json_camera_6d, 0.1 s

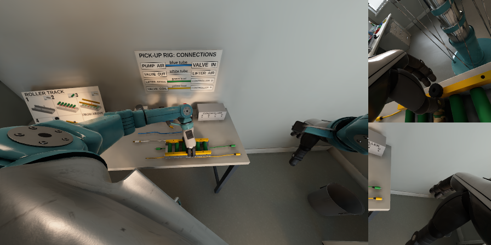R 336 73 372, 0 68 73, 57 -60 56, 96, tips 15 -12 123, 21 106 124, 4 106 125. L 23 152 669, 0 68 73, -37 -68 63, 34, tips 15 -22 125, 23 -71 125, 7 -71 125. Base. Head 35 47. Camera 669, 0 -68 -73
{"right": {"position": [0.336, 0.073, 0.372], "rotation": [-0.818, -0.420, 0.392, 0.575, -0.599, 0.558], "gripper": 0.096, "thumb": [0.015, -0.012, 0.123], "index": [0.021, 0.106, 0.124], "middle": [0.004, 0.106, 0.125]}, "left": {"position": [0.023, 0.152, 0.669], "rotation": [-0.928, 0.271, -0.255, -0.373, -0.680, 0.631], "gripper": 0.034, "thumb": [0.015, -0.022, 0.125], "index": [0.023, -0.071, 0.125], "middle": [0.007, -0.071, 0.125]}, "base": [0.000, 0.000, 0.000], "head": [0.612, 0.821]}

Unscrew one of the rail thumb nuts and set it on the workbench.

{"right": {"position": [0.336, 0.073, 0.372], "rotation": [-0.818, -0.420, 0.392, 0.575, -0.599, 0.558], "gripper": 0.096, "thumb": [0.015, -0.012, 0.123], "index": [0.021, 0.106, 0.124], "middle": [0.004, 0.106, 0.125]}, "left": {"position": [0.023, 0.152, 0.670], "rotation": [-0.927, 0.270, -0.260, -0.375, -0.681, 0.629], "gripper": 0.032, "thumb": [0.015, -0.024, 0.125], "index": [0.023, -0.070, 0.125], "middle": [0.007, -0.070, 0.125]}, "base": [0.000, 0.000, 0.000], "head": [0.612, 0.821]}
